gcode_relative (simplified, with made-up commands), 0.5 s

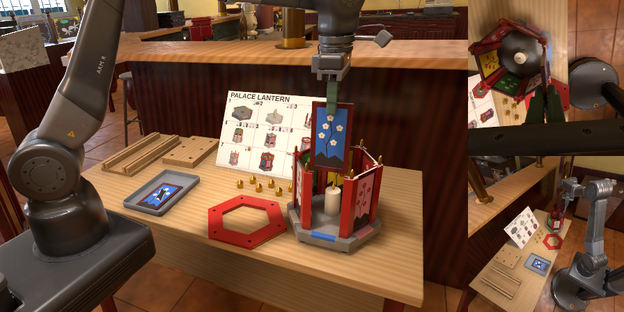R 464 -426 374, 0 0 -100, -99 -12 0, 4. Base. Camera -222 -630 610, 74 51 -44, 54 -84 -7

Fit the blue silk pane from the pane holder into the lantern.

G91 G1 X-0.4 Y-1.5 Z-13.9 A0.0 B0.0 C0.0 S0.0
